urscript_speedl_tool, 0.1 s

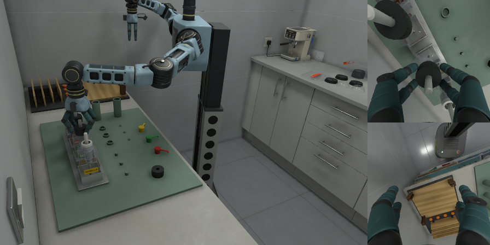R -293 388 1778, 0 100 0, 14 0 -99, 112, tips 19 -66 131, 19 66 131, -19 66 131, -19 -66 131. L -358 556 925, 0 100 0, 100 0 -4, 40, tips 19 28 131, 19 -28 131, -19 -28 131, -19 28 131. Base. Camera 736, 3 48 88, 100 -6 0

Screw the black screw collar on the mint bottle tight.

speedl(in_tool([0.000, 0.000, 0.000, 0.00, 0.00, 0.00]), a=5) # right
rq_move(0) # right
set_thumb([0.000, 0.000, 0.000]) # right
set_index([0.000, 0.000, 0.000]) # right
set_middle([0.000, 0.000, 0.000]) # right
set_ring([0.000, 0.000, 0.000]) # right
speedl(in_tool([0.000, 0.000, 0.000, -0.01, 0.00, 0.99]), a=5) # left
rq_move(173) # left
set_thumb([0.000, -0.056, 0.000]) # left
set_index([0.000, 0.047, 0.000]) # left
set_middle([0.000, 0.057, 0.000]) # left
set_ring([0.000, -0.056, 0.000]) # left
set_base([0.000, 0.000, 0.00])
